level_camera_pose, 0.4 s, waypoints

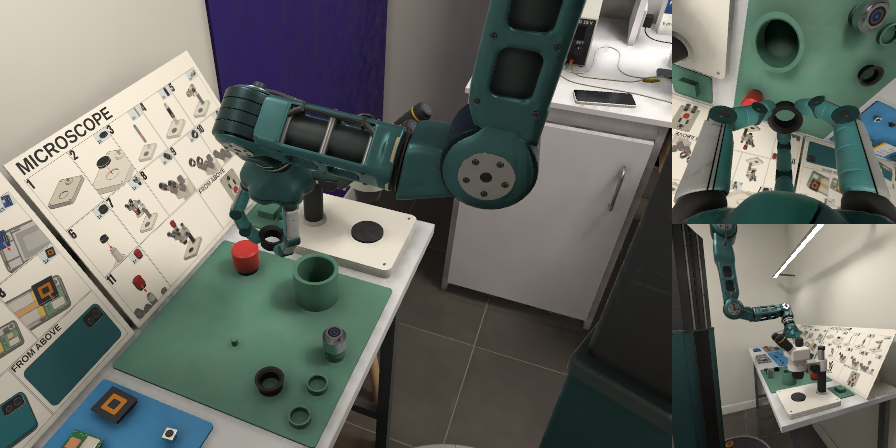R -99 541 641, -14 99 6, -51 -2 -86, 27, tips 0 -20 151, 20 11 151, -19 11 151. Base. Camera 677, -1 63 78, 100 1 0
R475635410486599506449498414027t500500500i500500500m500500500 B500500500

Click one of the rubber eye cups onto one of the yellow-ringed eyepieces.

R492609430474596511450496413012t500521488i475486485m526485484
